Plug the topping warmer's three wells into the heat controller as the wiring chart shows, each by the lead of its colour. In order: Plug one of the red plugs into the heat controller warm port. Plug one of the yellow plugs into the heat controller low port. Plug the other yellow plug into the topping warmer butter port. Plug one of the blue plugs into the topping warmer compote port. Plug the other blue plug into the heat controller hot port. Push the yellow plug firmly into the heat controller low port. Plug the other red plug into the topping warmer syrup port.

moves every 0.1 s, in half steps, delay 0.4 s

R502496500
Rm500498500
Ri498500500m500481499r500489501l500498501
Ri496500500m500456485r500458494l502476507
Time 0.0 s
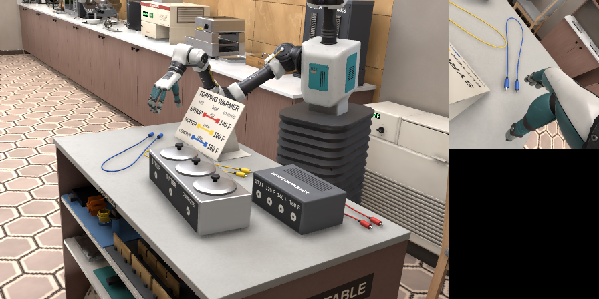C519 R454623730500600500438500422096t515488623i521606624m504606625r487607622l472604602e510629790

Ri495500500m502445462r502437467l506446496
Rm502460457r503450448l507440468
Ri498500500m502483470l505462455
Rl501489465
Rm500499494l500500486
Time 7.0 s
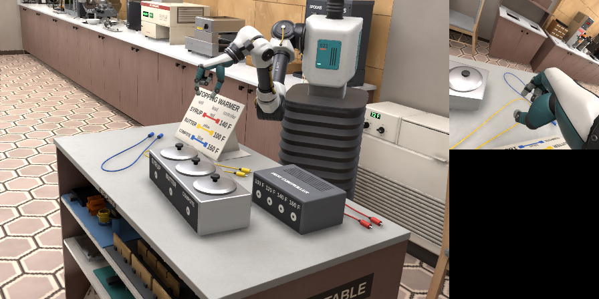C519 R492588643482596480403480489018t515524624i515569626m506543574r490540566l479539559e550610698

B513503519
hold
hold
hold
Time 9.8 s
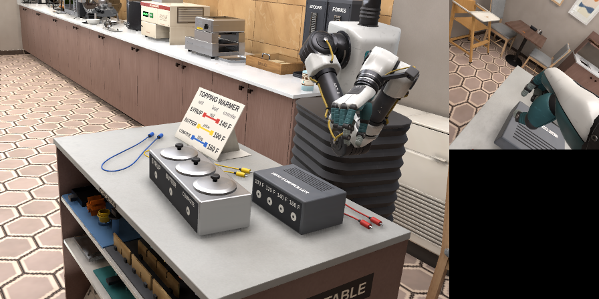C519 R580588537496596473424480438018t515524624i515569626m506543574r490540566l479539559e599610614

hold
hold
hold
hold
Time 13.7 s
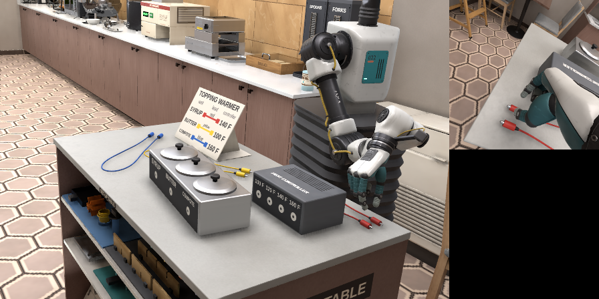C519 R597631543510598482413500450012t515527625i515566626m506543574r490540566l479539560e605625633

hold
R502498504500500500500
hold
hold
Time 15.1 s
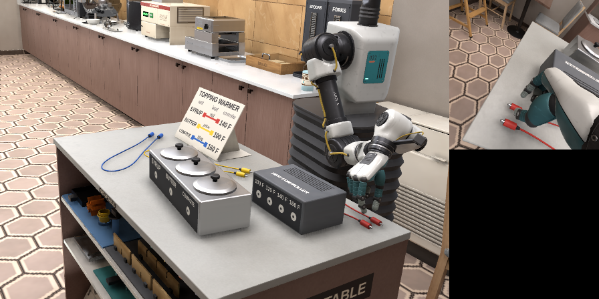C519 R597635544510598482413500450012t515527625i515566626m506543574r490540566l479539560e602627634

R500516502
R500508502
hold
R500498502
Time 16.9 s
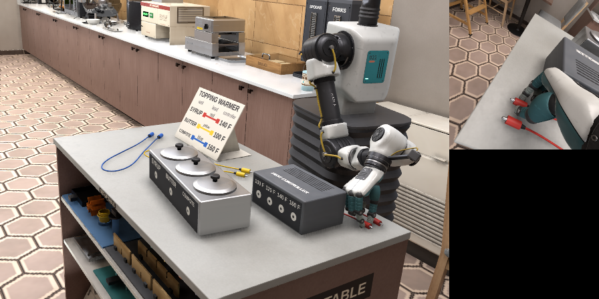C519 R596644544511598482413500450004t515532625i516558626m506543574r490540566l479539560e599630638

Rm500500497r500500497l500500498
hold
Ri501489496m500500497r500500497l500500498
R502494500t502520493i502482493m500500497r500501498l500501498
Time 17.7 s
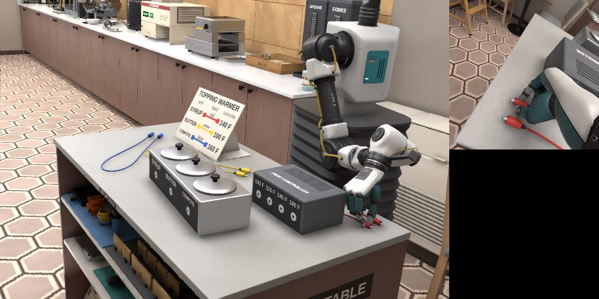C519 R596645544511598482413500450003t515532625i516557626m506544566r491540559l479540553e599630638

R530466459r500501499
R518470460498490500500r500501499l500500499
R499474466498480500500
R477476470498474500500t502516495i503484494r500501499
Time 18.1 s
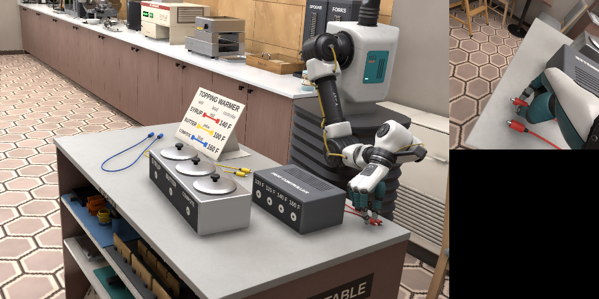C519 R598640541510598482413500450003t515533625i516557626m506545564r490541557l478542552e601628634

R465478467500472500500t501515496i502486495
R456480462500472500500
R454480459500470500500t502517495i503484494
R456480458498470500500t502519493i503482492
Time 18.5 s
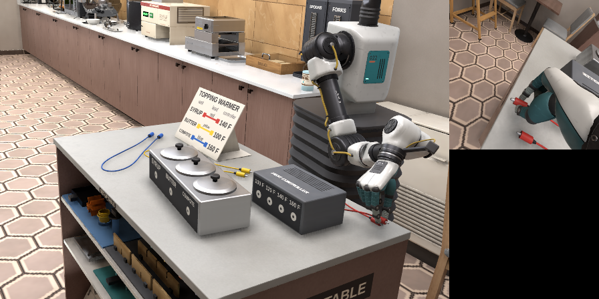C519 R600635533512598483418500442003t515533625i516557626m506545563r490542556l478542551e603624627

R456480462498470500500t503522492i504479491
R459484468500472500500t502520493i503481493
R461484474500472500500t502522492i504480492
R463486476498472500500t502525491i504477490
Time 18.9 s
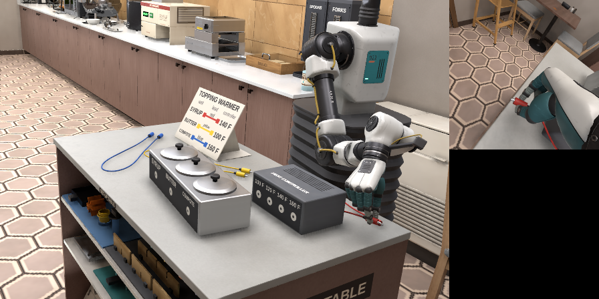C519 R592632525515598486432500427003t515533625i516557626m506545563r490543556l478542551e591622621

R464486478498472500500t503527489i504474488
R462488480500472500500t504525490i499475488
R460488482500472500500t506526489i502474487
R460488486500470500500t506525490i503476488
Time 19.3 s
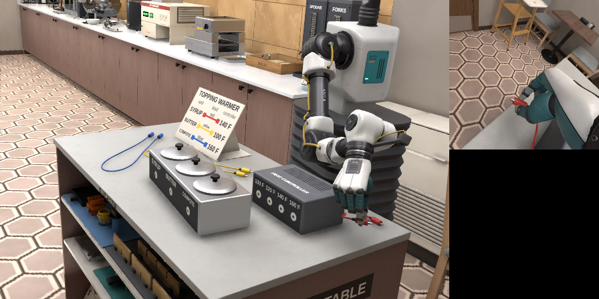C519 R583629518517598489448500415002t516534625i520557626m506545563r490543556l478542551e578619616

R461488488498470500500t506521492i503479491
R461490490498472500500t505524491i503477490
R461492490500472500500t505527489i504475488
R469492493500478498500t502524491i504477490
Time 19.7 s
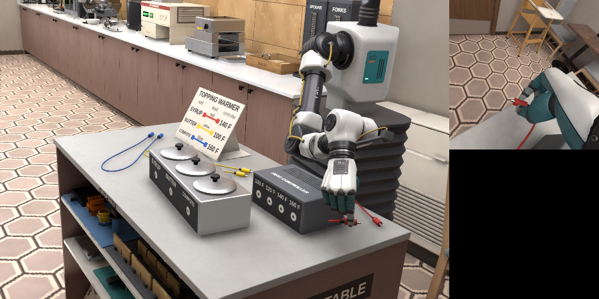C519 R575628513519598493466500406002t514534625i517557626m506545563r490543556l478542551e566615613

R484492498t501517495i503484494
Rt500514496i501486495
Rt500514495
hold
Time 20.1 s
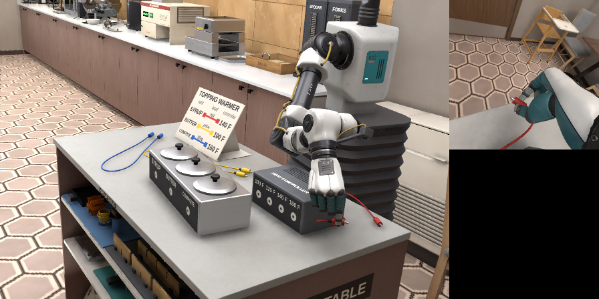C519 R567626511520598497486500401002t517534625i516557626m506545563r490543556l478542551e555610612

hold
hold
B502501495
B510502482
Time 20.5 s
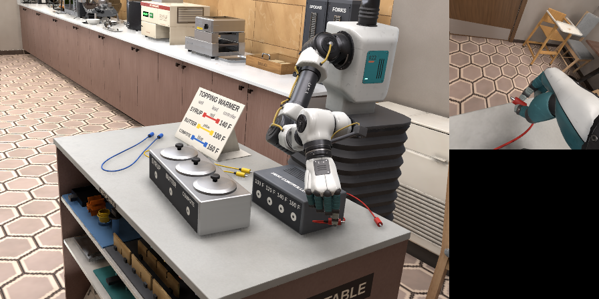C519 R566626511521598497489500401003t517534625i516557626m506545563r490543556l478542551e552608611

B520504464
B528506449
B533507439
B535507435
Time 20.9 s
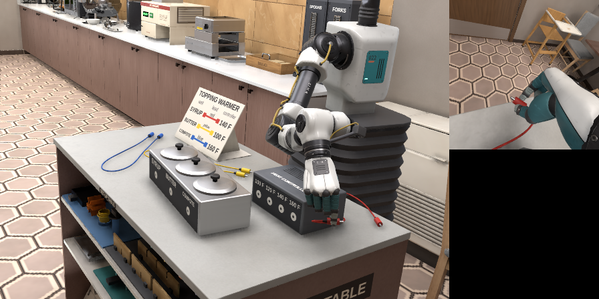C519 R564626511521598497487500401003t517534625i516557626m506545563r490543556l478542551e552608612

B532507441
B525506453
B515503471
hold
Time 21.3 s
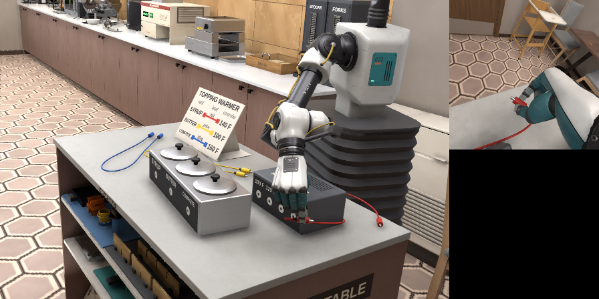C519 R545626511520598494473500404002t517534625i516557626m506545563r490543556l478542551e548608613

Rt499513496i503485494
R503494506500498502500
hold
hold
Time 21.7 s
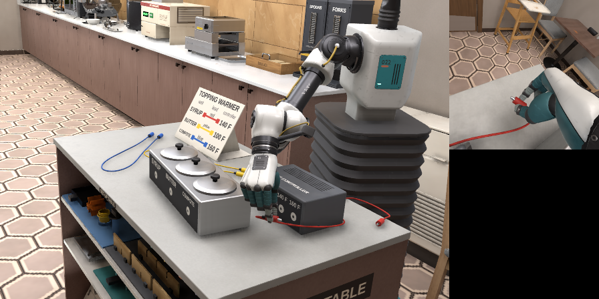C519 R530626513519598492462500408002t517534625i516557626m506545563r490543556l478542551e543608615

R504498498
hold
hold
hold
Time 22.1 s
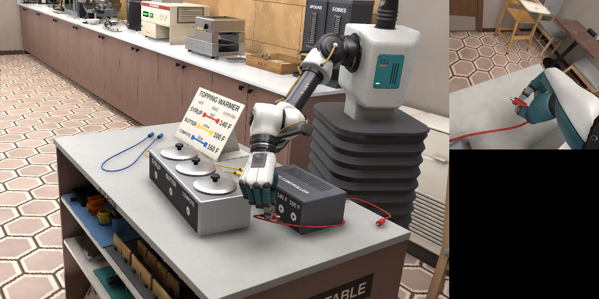C519 R530626514519598492462500407002t516533625i517557626m506545563r490543556l478542551e544608615

R502494504500490500500
R502492504500480500500
R500488504500476500500
R499488506500476500500
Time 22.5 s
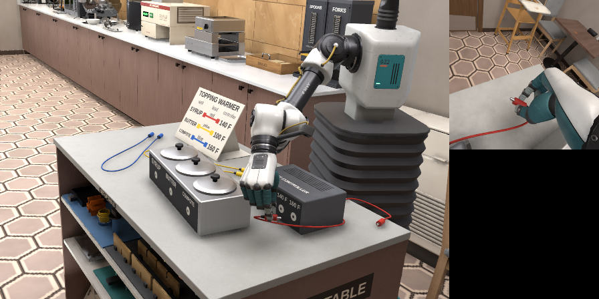C519 R530626514519598492462500407003t516533625i517557626m506545563r490543556l478542551e544608614

R499488506500476500500
R501490506500474500500
R501488506500474500500
R499490506500476500500
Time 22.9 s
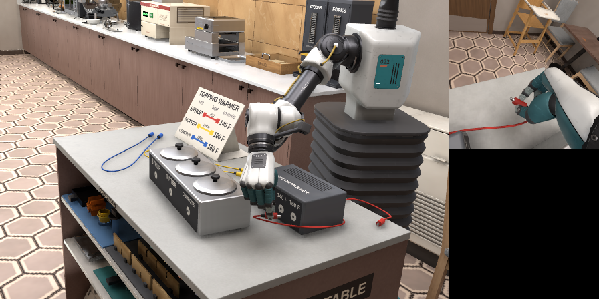C519 R530625514520598495475500403002t516533625i517557626m506545563r490543556l478542551e542606614

R499490506500476500500t501514496
R499490506500476500500
R498490504498476500500
R498490504498476500500
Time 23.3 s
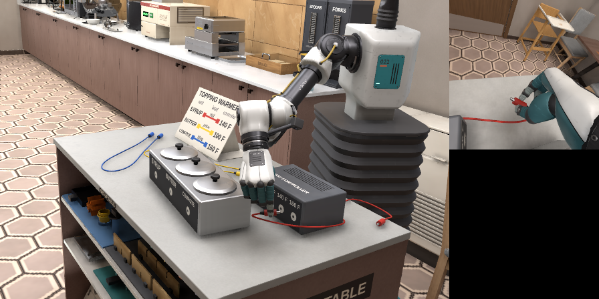C519 R529624515520598499492500400002t516533625i517557626m506545563r490543556l478542551e539603614

R499490506500476500500
R499488506500474500500
R501488506500474500500
R500488504500476500500
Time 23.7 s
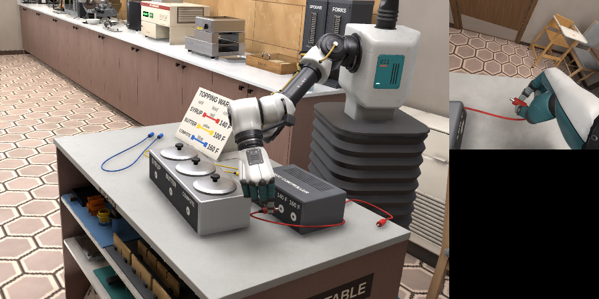C519 R529623516520598502509500400003t516533625i517556626m506545563r490543556l478542551e537600613

R500490504500476500500
R499490506500476500500
R499490506500476500500t502515496
R501490506500478500500
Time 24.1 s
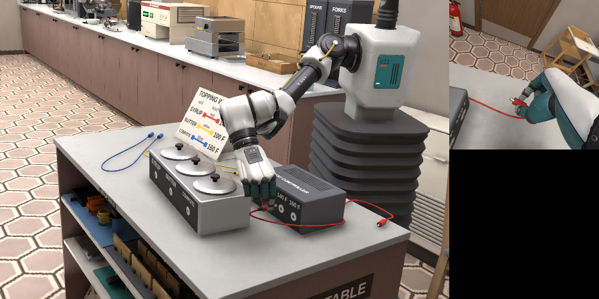C519 R528621517519598505527500404003t516533625i517556626m506545563r490543556l478542551e536597610

R502492504500486500500
hold
hold
hold
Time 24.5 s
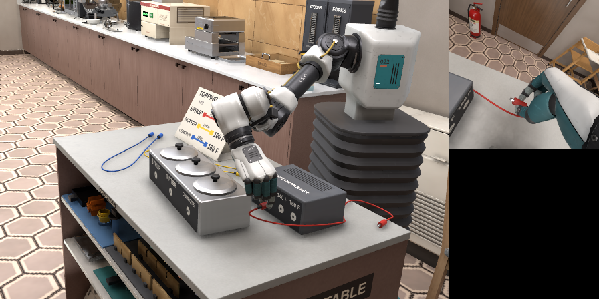C519 R527620517518598509543500410003t516533625i517556626m506545563r490543556l478542551e537592606

hold
R502496504
hold
hold
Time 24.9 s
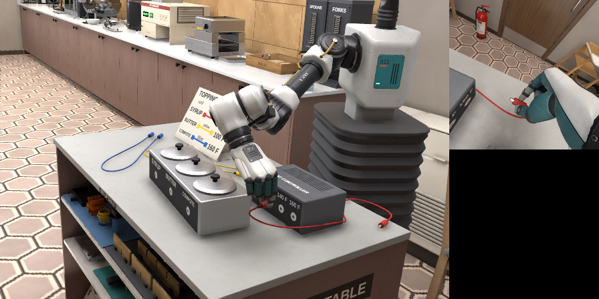C519 R527620517518598509547500412003t516533625i517557626m506545563r490543556l478542551e538591604

R502496504500498500500
hold
R502496502
hold
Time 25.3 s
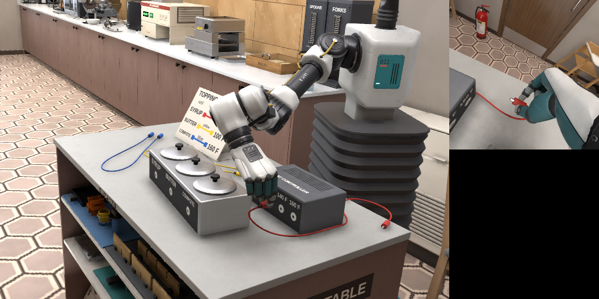C519 R527620518518598509547500412003t516533625i517556626m506545563r490543556l478542551e538591604

hold
hold
hold
hold
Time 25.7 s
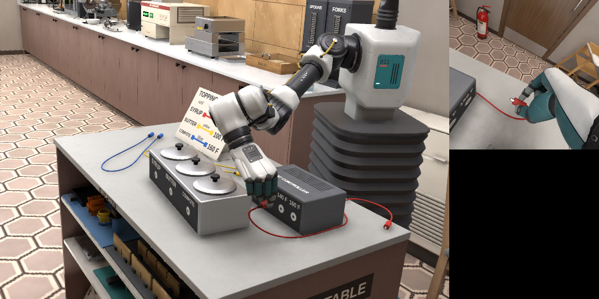C519 R527620518518598510547500412003t516533625i517556626m506545563r490543556l478542551e538591604

hold
Rt503515495
hold
hold
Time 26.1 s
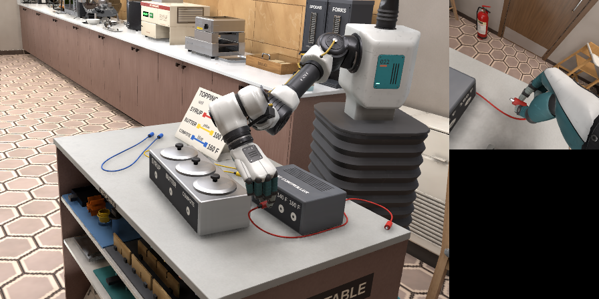C519 R527620518518598510547500412003t516533625i517556626m506545563r490543556l478542551e538591603

hold
hold
hold
hold
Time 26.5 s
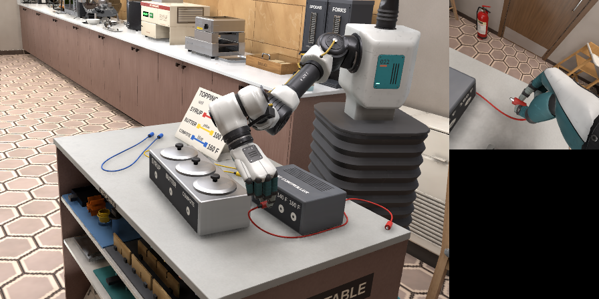C519 R527620518518598510547500412003t517533625i517557626m506545563r490543556l478542551e538591603

hold
hold
R511498525498500504500
R521500548497498506500
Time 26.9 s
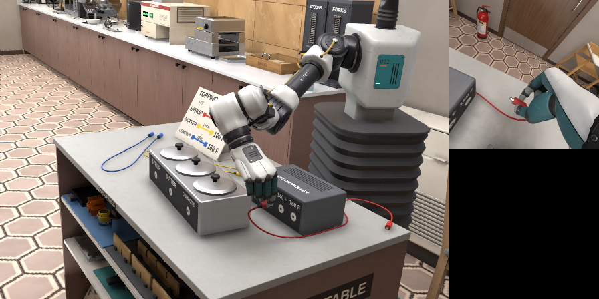C519 R527620518518598510547500412003t517533625i517557626m506545563r490543556l478542551e538591603

R526504560497496506500t502516494i502485494
R526504556495496507500t502519493i502482493
R521508550497496506500t502522492i503480491
R519510544497494506500t502524491i504477490
R516512539496494504500t503527489i505475488
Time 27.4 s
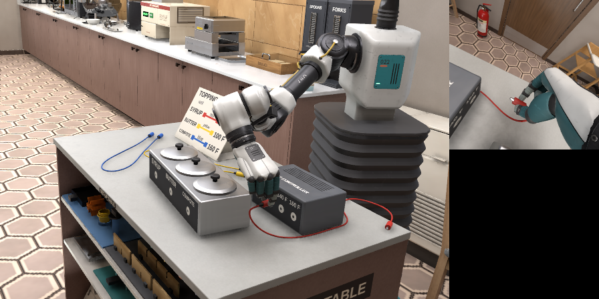C519 R529621522516598509548500412003t517533625i517557626m506545563r490543556l478542551e534594610

R511512533496496504500t502519493i503482492
R507516529t501514496i501486495
R505520526i502487495
R502526524
